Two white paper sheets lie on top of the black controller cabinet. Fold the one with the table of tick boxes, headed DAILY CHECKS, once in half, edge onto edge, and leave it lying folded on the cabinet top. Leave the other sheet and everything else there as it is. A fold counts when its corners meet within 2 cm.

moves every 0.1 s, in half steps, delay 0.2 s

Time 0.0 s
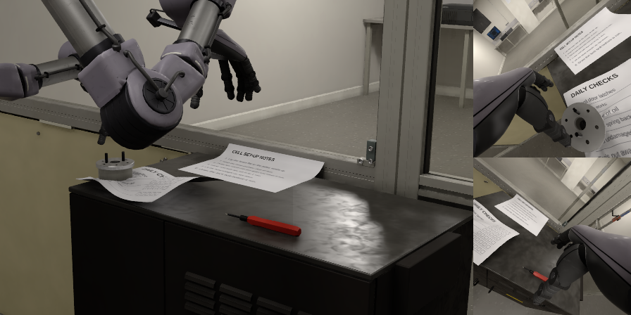C515 R490570617500600500562500578096t515488623i526605624m505606625r484606622l460602603e467558526 L430611712500600500438500422096t515512623i526395624m505394625r484394622l460398603e370563626

hold
R499500502
R493504505502500504500
R484508510505498509500
R473512517508496515500
R464514524513496522500
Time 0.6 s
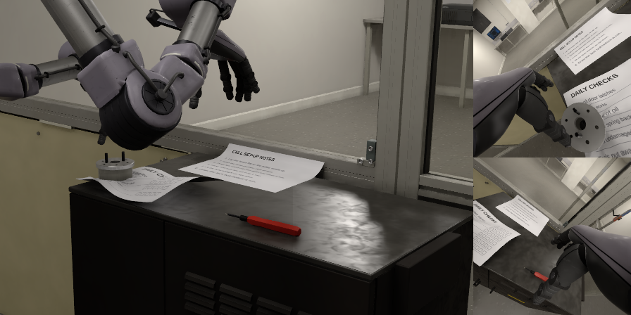C515 R488571618497600502562501579096t515488623i526605624m505606625r484606622l460602603e466559526 L430610712500600500438500422096t515512623i526395624m505394625r484394622l460398603e370563627

R453514531517496530500
R445512537520494535500
R436506543525496542500
R431498544530500548500
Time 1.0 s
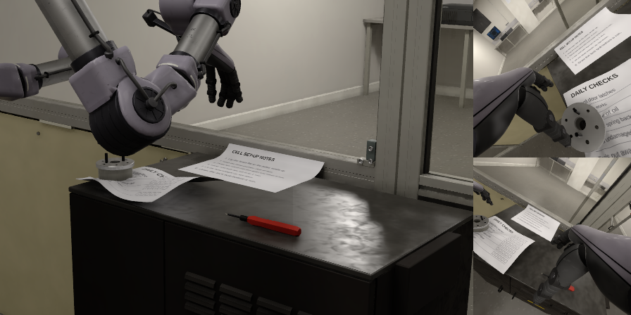C515 R478573625476596512558504581096t515488623i526605624m505606625r484606622l460602603e461562528 L430611712500600500438500422096t515512623i526395624m505394625r484394622l460398603e370563626

R432486547533502554500
R436470548538506558500
R444452545541510563500
R457432539544516569500
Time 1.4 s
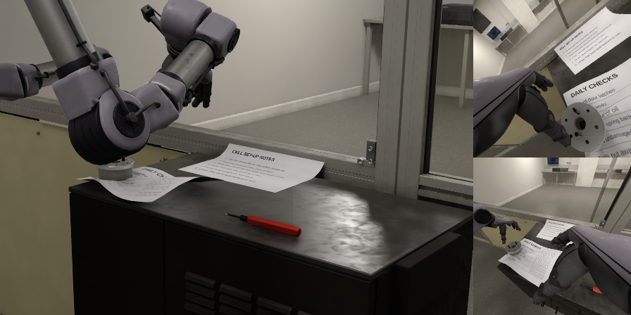C515 R462569636443575534557506582096t515488623i526605624m505606625r484606622l460602603e453566530 L430610712500600500438500422096t515512623i526395624m505394625r484394622l460398603e370563626

R476418532545520574500
R499408523545524580500
R525408511545528587500
R551414498544532594500
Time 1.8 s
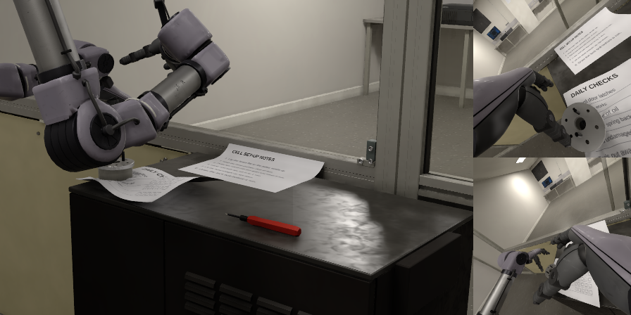C515 R456550644423522560563513577096t515488623i526605624m505606625r484606622l460602603e444570530 L430610712500600500438500422096t515512623i526395624m505394625r484394622l460398603e370563627

R577432486541534600500
R603456474539536606500
R624490461535540613500
R632530449532540618500
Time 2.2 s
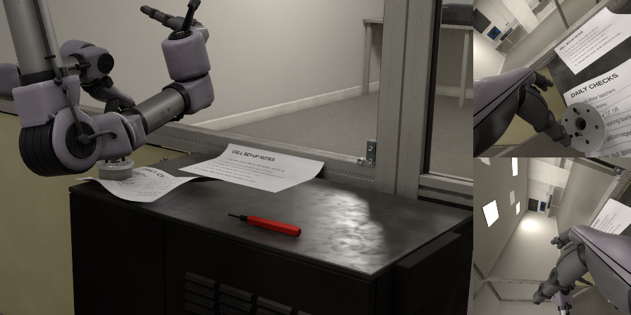C515 R473533642450452572562538568096t515488623i526605624m505606625r484606622l460602603e434572530 L430610712500600500438500422096t515512623i526395624m505394625r484394622l460398603e370563627

R634574440531540622500
R623618434528542625500
R598654430524542624500
R573688428521542627500
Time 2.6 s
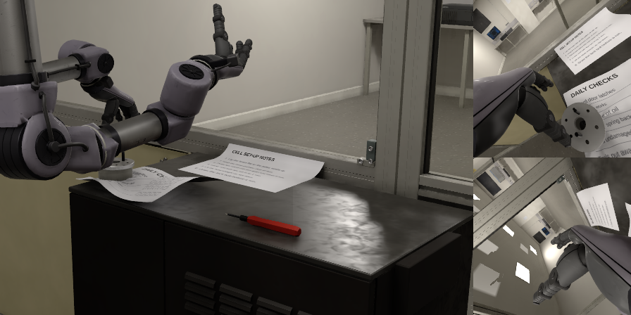C515 R503546630528427562533568566096t515488623i526605624m505606625r484606622l460602603e424573528 L430610712500600500438500422096t515512623i526395624m505394625r484394622l460398603e370563627

R544704441520542629500
R518696466521542627500
R503660500523540619500
R495612535519534605500
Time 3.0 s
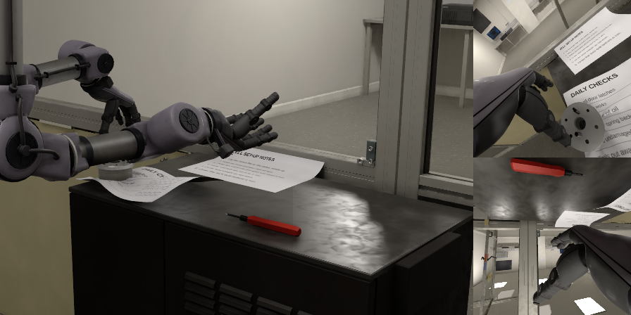C515 R517590616592480534487566574096t515488623i526605624m505606625r484606622l460602603e415573531 L430611712500600500438500422096t515512623i526395624m505394625r484394622l460398603e370563626

R487572559517530595500
R475548573515526588500
R464530577513520581500
R453514578510516579500
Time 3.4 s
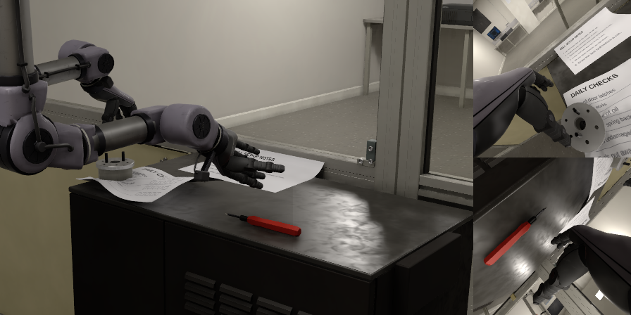C515 R514611626588545514468538587096t515488623i526605624m505606625r484606622l460602603e420574548 L430610712500600500438500422096t515512623i526395624m505394625r484394622l460398603e370563626

R445500574506512570500
R441486570503508565500
R439478564500504560500
R440472559496500554500
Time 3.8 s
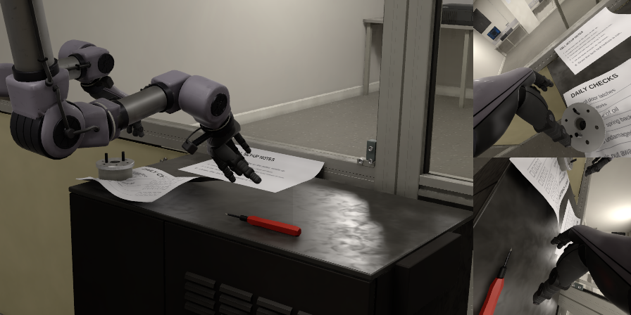C515 R500613643554583510463514592096t515488623i526605624m505606625r484606622l460602603e427571563 L430610712500600500438500422096t515512623i526395624m505394625r484394622l460398603e370563626

R441470552494496547500
R439470548494494542500
R437474544493490536500
R438476539493486530500
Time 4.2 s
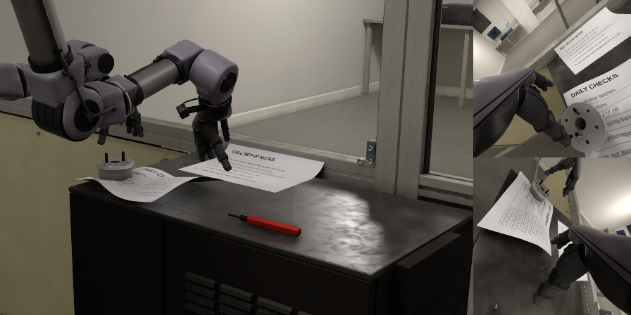C515 R486607654521597507458503591096t515488623i526605624m505606625r484606622l460602603e431566575 L430610712500600500438500422096t515512623i526395624m505394625r484394622l460398603e370563626

R445480535494484523500
R452486530493486518500
R464490522495488512500
R477494512498492506500
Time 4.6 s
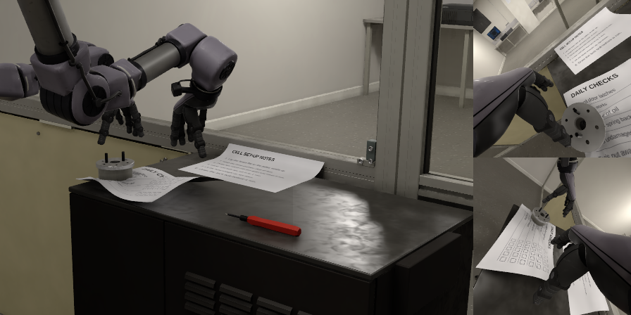C515 R472603662502600503449499586096t515488623i526605624m505606625r484606622l460602603e431561584 L430611712500600500438500422096t515512623i526395624m505394625r484394622l460398603e370563626

R491496505
hold
hold
R500504500 L499502492500514500500
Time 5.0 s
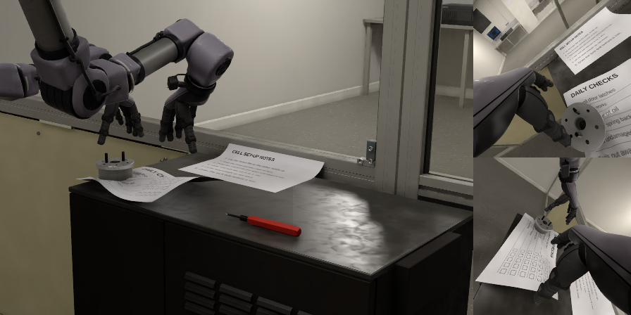C515 R469602664500600502446499584096t515488623i526605624m505606625r484606622l460602603e431560586 L430611712500600500438500422096t515512623i526395624m505394625r484394622l460398603e370563626

R499508502 L497504482500528500500
R496510502499500502500 L497504479500534500500
R496510502 L498504477500536500500
R497508503 L500504479500536500500
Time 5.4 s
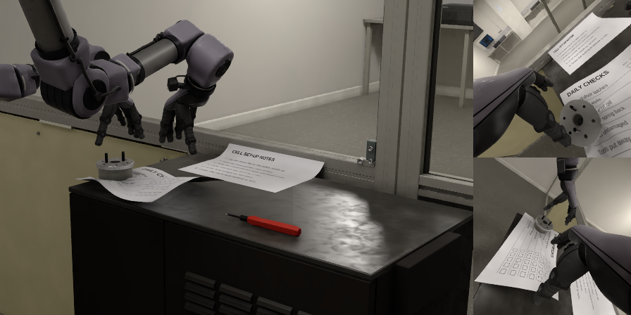C515 R469603664499600501446499584096t515488623i526605624m505606625r484606622l460602603e431560587 L429611709500600500426500433096t515512623i526395624m505394625r484394622l460398603e368565626

R497510503 L497504479498534499500
R497510503 L497504479498532499500
R497508503 L497504479500532500500
R497508500 L498510480500530500500
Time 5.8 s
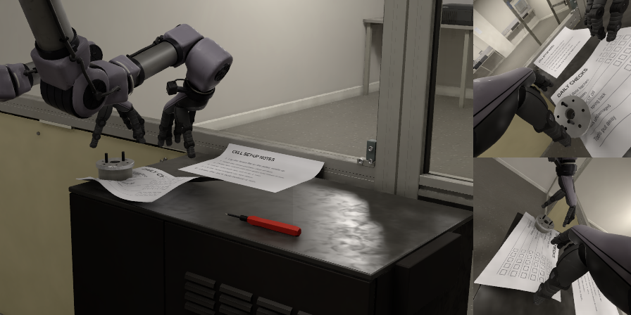C515 R468605665499600501446499584096t515488623i526605624m505606625r484606622l460602603e431560587 L429612704500600500411500454096t515512623i526395624m505394625r484394622l460398603e365566627

R497510500 L499516486498524499500
R496510502 L499528492497514500500
R497508503 L500538497500506500500
R497508503 L500544500
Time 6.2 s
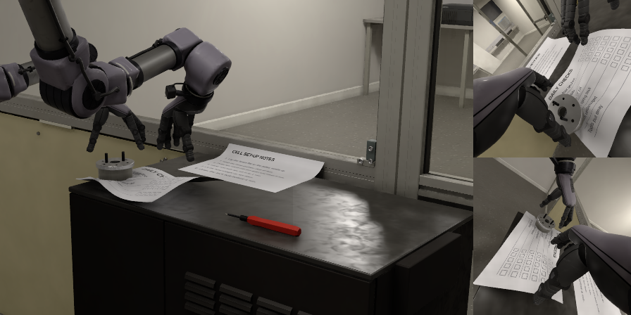C515 R467607665499600501446499584096t515488623i526605624m505606625r484606622l460602603e430560587 L429616701500600500404500470096t515512623i526395624m505394625r484394622l460398603e363566628

R499508502 L498544499
R499506502 L500526500
R500502500
hold
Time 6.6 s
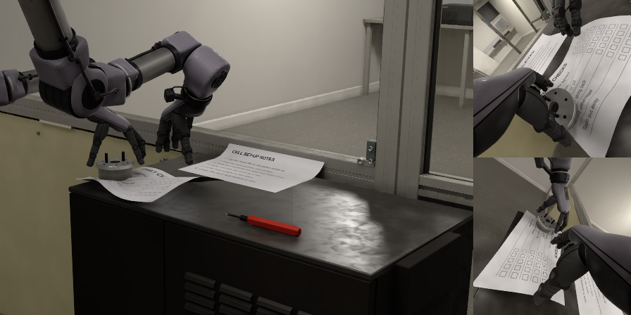C515 R467609665499600501446499584096t515488623i526605624m505606625r484606622l460602603e430560587 L429624701500600500404500471096t515512623i526395624m505394625r484394622l460398603e362566629

hold
Lt500499501i500501501m500502500r500502500l500501501
Lt500495501i500505501m500505500r500505500l501504502
Lt500492501i499508501m500508500r501508500l501506503
Lt500493501i499508500m500510500r501510500l501507503
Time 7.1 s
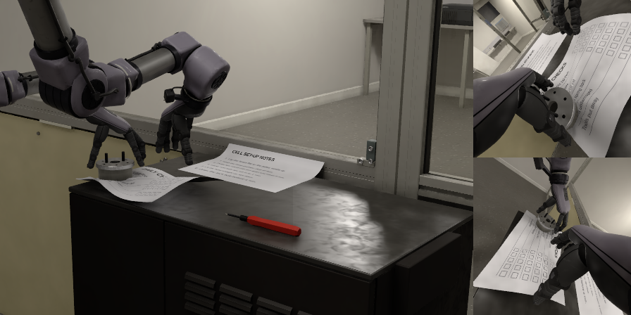C515 R467609665499600501446499584096t515488623i526605624m505606625r484606622l460602603e430560587 L429624701500600500404500471096t515510624i526398626m505396625r484396622l461400604e362566629

Lt500498500i500501499m500505500r500505500l501506503
Li501493498m500505500r500505500l500500501
Lt500491501i500497500m500501500r500502500l500501501
Lt500477502i500507502m500505500
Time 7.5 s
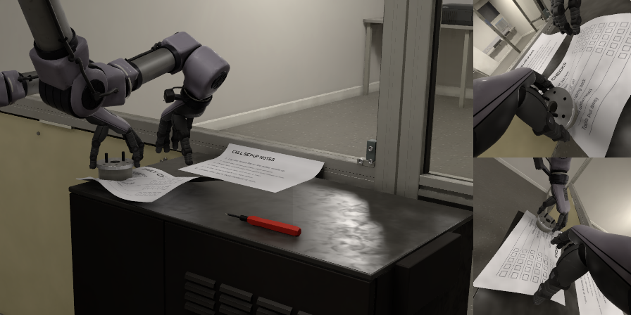C515 R467609665499600501446499584096t515488623i526605624m505606625r484606622l460602603e430560587 L429624701500600500404500471089t515506624i525401626m505404625r485405622l462406607e362566629

Lt501464500i499517503m500509500
Lt501465499i499517502m500514500
Li499517502m500515500
Lt503466499i499517502
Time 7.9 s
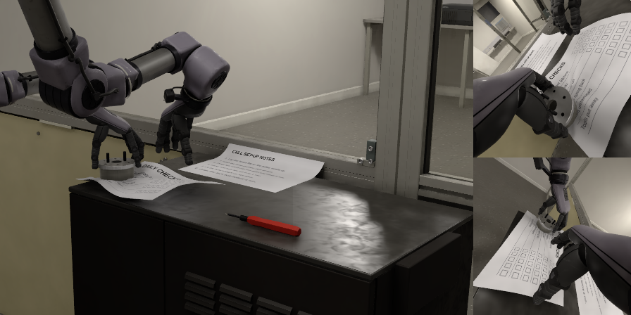C515 R467609665499600501446499584096t515488623i526605624m505606625r484606622l460602603e430560587 L429624701500600500404500471083t514500625i525402627m505402625r485406622l462407608e362566629

Li499516502
Li499516502
hold
L500494500
L500490500
L502484501t504466498
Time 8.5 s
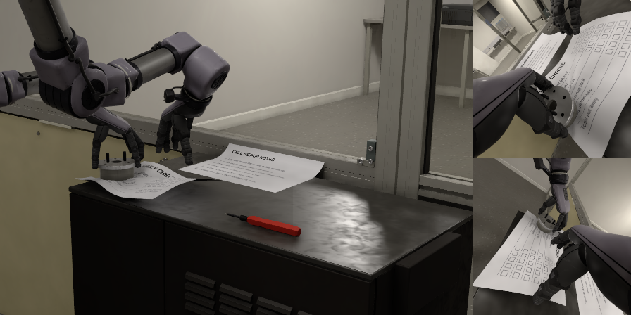C515 R467609665499600501446499584096t515488623i526605624m505606625r484606622l460602603e430560587 L428624701500600500404500471083t514500625i525403627m505402625r485406622l462407608e362566629

L502476501500500500500
L502472501
L502472501
L502480501
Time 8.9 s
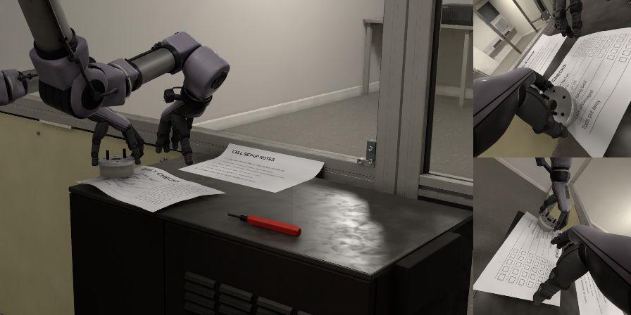C515 R467609665499600501446499584096t515488623i526605624m505606625r484606622l460602603e430560587 L428621701500600500404500471083t515500625i525402626m505402625r485406622l462407608e363566628

hold
hold
hold
Rt500502501i500498501m500498500r500498500l500498501
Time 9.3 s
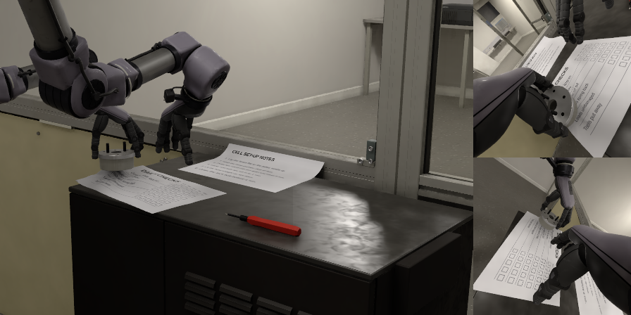C515 R467609665499600501446499584096t515489623i526604625m505605625r484605622l461601604e430560587 L429618701500600500404500471083t515500625i525402626m505402625r485406622l462407608e363566628

hold
Rm500498500r500498500
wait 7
R502506501e498508499 L502494501e500508500
R502516501e498518499 Le503516500
R500524500e498526499 Le503524500
R500528500e498530499 Lt503468498i499518502m500516499e503528500
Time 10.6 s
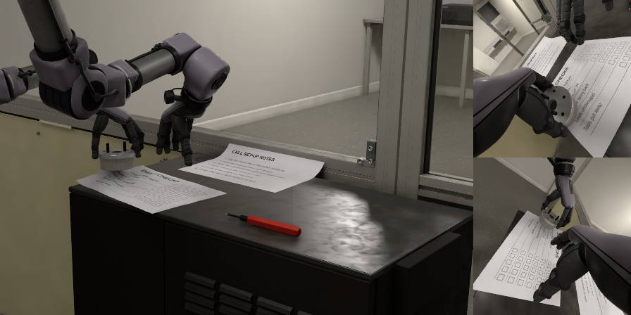C515 R467611665499600501446499584096t515490624i526604625m505604625r484604622l461600604e430562587 L429618701500600500404500471083t515500625i525402626m505402625r485406622l462407608e363568628

R500532500e498534499 Le504532501
R499536502e498538499 Le506536500
R500538500e498540499 L499496502e506536502
R502540501e500540500 Le506536502
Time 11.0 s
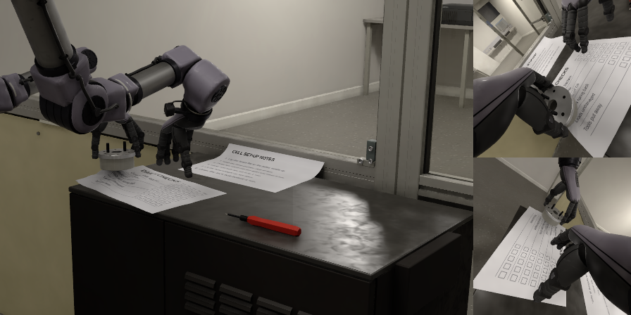C515 R467618665499600501446499584096t515490624i526604625m505604625r484604622l461600604e430569587 L429618701500600500404500471083t515500625i525403627m505402625r485406622l462407608e364575628

R502536501e500536500 Le507532504
R502532501e500534500 L502498501e507530504
R500526500e498528499 Le506524502
R500520500e498520499 Le506518502
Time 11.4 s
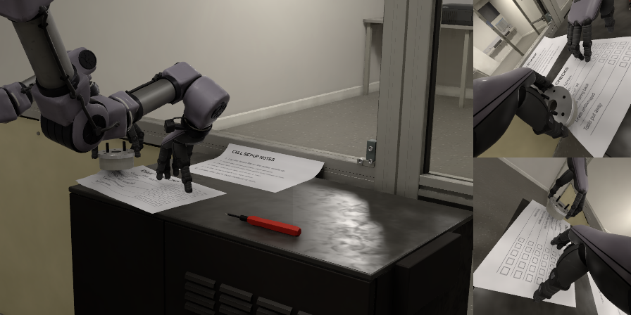C515 R467626665499600501446499584096t515490624i526604625m505604625r484604622l461600604e430577587 L429618701500600500404500471083t515500625i525403627m505402625r485406622l462407608e365582628

R500512503e498512499
hold
hold
R496502507502494501500
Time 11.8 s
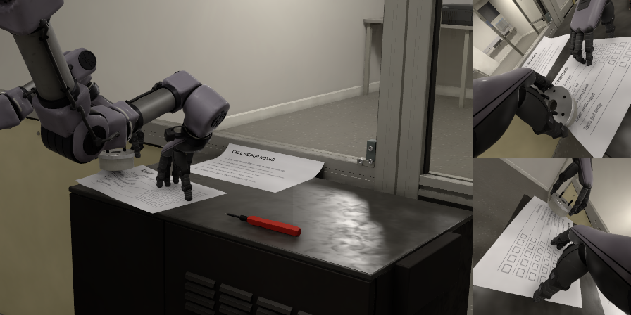C515 R467629665499600501446499584096t515490624i526604625m505604625r484604622l461600604e430580587 L429618701500600500404500471083t515500625i525403627m505402625r485406622l462407608e366585628

R494506513503490500500
R495508512501492498500
R500510503
R510508485500496500500 L500498500
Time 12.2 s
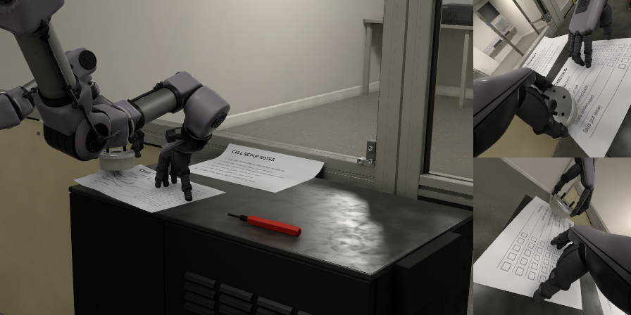C515 R466630667499600502442498581096t515490624i526604625m505604625r484604622l461600604e431579588 L429618701500600500404500471083t515500625i525403627m505402625r485406622l462407608e366585628

R520504470500496500500
R525504461499494502500
R525504461499492502500
R526506462500494500500
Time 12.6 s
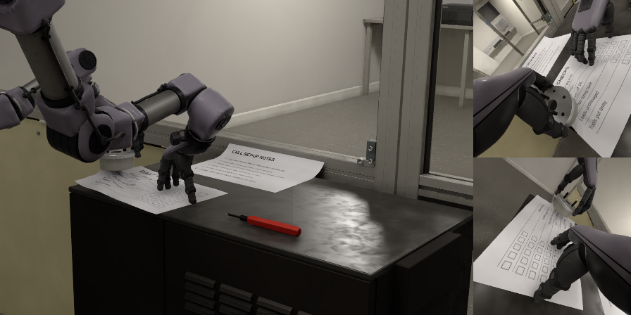C515 R469630662499600502439498579096t515490624i526604625m505604625r484604622l461600604e434580586 L429618701500600500404500471083t515500625i525403627m505402625r485406622l462407608e366585628

R525506461500494500500t500501499
R523504460500492500500t501503500
R525504461499492502500t501504501
R525504461499494502500t501504502
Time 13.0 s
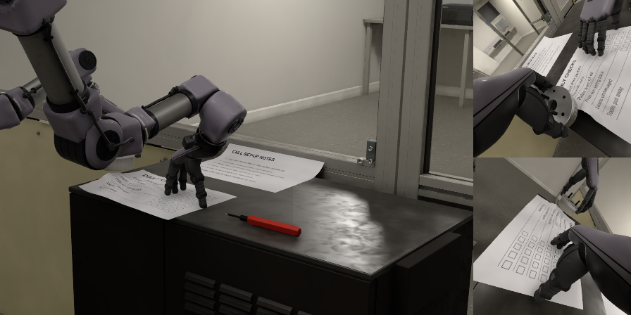C515 R475630655500600502435498576096t515491623i526604625m505605625r484604622l461600604e438582580 L429618701500600500404500471083t515500625i525403627m505402625r485406622l462407608e366585628

R525504464499494502500t501504502
R515498476t501504501
R505492488t500500499
R500478497502500501500t500495498
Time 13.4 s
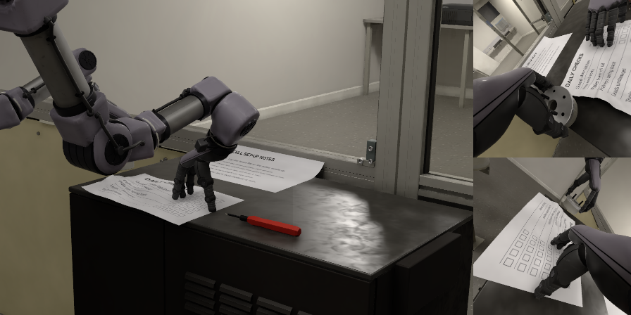C515 R479629648499600501432499573092t516496625i526604625m505604625r484604622l461600604e442583576 L429618701500600500404500471083t515500625i525403627m505402625r485406622l462407608e366585628

R500468500t499493498
R502476501
hold
hold
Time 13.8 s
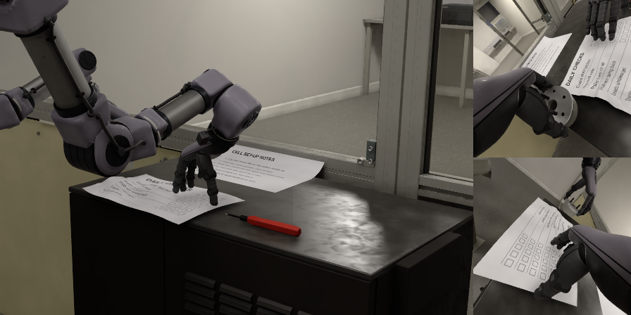C515 R479625648499600502432498573096t515491623i526604625m505604625r484604622l461600604e442583576 L429618701500600500404500471083t515500625i525403627m505402625r485406622l462407608e366585628

hold
hold
hold
hold
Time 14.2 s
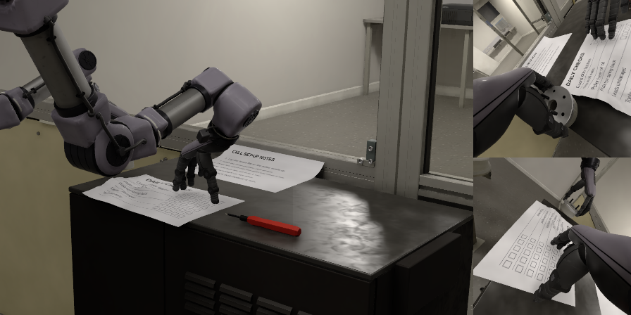C515 R479625648499600502432498573096t515490623i526604625m505604625r484604622l461600604e442583576 L429618701500600500404500471083t515500625i525403627m505402625r485406622l462407608e366585628

R487514513500504500500
R475528523500508500500
R477530518500508500500
R493522505
R511512493 L503506500
